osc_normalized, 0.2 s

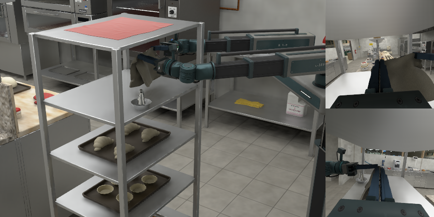R 805 -36 1487, 70 70 16, 71 -71 0, 3. L 875 60 1478, 69 -71 13, -72 -69 1, 2. Camera 1069 1814 1954, -15 -91 -38, -99 16 -1

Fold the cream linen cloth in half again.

[-0.025, 0.023, 0.050, 0.034, -0.031, 0.000, 1.00, -0.027, 0.029, 0.047, -0.039, -0.040, 0.008, 0.99]
